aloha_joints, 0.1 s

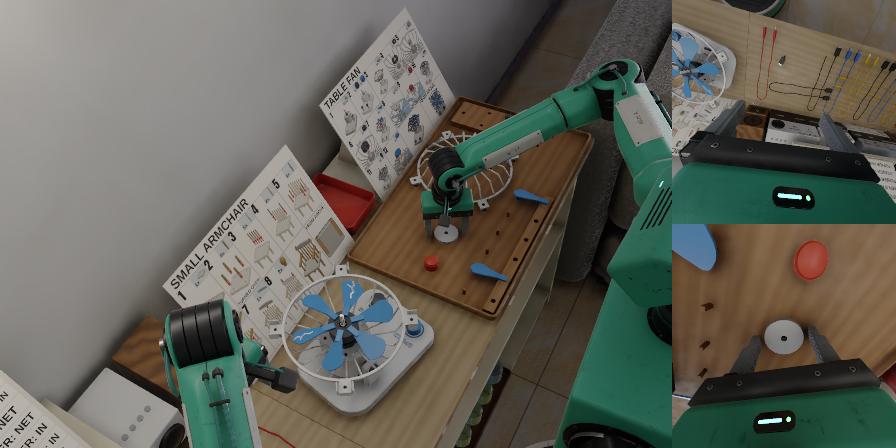R joints 76 64 -98 104 -102 71 -77, 529 -381 22, 0 0 -100, 87 49 0, 70. L joints 106 56 -75 100 105 -116 49, 537 334 428, 0 0 -100, 0 100 0, 110. Torso joints 603. Base. Camera 140 598 1322, 37 -53 -76, -87 -47 -10
[1.849, 0.976, -1.311, 1.747, 1.832, -2.017, 0.851, 1.00, 1.321, 1.124, -1.709, 1.823, -1.774, 1.244, -1.340, 0.64, 0.603, 0.000, 0.000, 0.000]

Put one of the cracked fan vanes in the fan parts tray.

[1.849, 0.977, -1.311, 1.747, 1.832, -2.017, 0.852, 1.00, 1.347, 1.137, -1.691, 1.843, -1.754, 1.282, -1.343, 0.64, 0.603, 0.000, 0.000, 0.000]
